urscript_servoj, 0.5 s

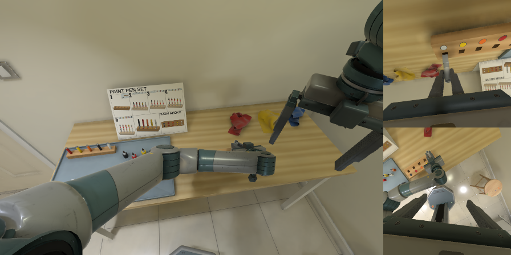R joints 101 46 -73 136 -66 101 -66, 394 -201 488, -1 0 -100, -34 -94 0, 128. L joints 49 -7 -85 76 -1 -97 98, 653 -112 127, 72 25 -65, -33 95 1, 19. Torso joints 885. Base. Camera 133 12 808, 65 13 -75, 19 -98 0
servoj([1.7660, 0.8073, -1.2755, 2.3823, -1.1529, 1.7657, -1.1549]) # right
rq_move(0) # right
servoj([0.8538, -0.1244, -1.4862, 1.3213, -0.0207, -1.6990, 1.7039]) # left
rq_move(218) # left
set_torso([0.885])
set_base([0.000, 0.000, 0.0000])

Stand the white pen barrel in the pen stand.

servoj([0.8479, -0.1200, -1.4930, 1.3217, -0.0319, -1.6957, 1.7103]) # left
rq_move(255) # left
set_base([0.000, 0.000, 0.0002])
